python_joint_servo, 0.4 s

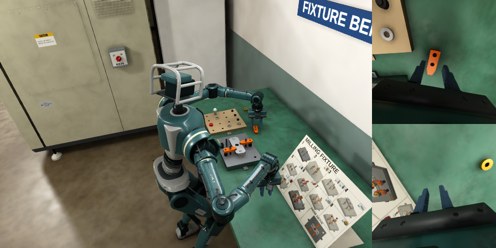R joints 123 107 -118 129 85 -99 -47, 271 -429 66, -1 0 -100, -95 32 1, 27. L joints 86 17 -88 67 86 -89 113, 557 77 45, 0 0 -100, 89 -46 0, 42. Torso joints 363. Base. Camera -285 -1101 1085, 24 78 -57, 93 -36 -11
right.servo_j([2.141, 1.871, -2.052, 2.251, 1.492, -1.728, -0.828])
right.gripper.move(0.027)
left.servo_j([1.502, 0.289, -1.539, 1.177, 1.507, -1.552, 1.980])
left.gripper.move(0.042)
torso.move(0.363)
base.move(0.000, 0.000, 0.000)

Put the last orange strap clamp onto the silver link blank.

left.servo_j([1.467, 0.303, -1.548, 1.190, 1.483, -1.522, 1.981])
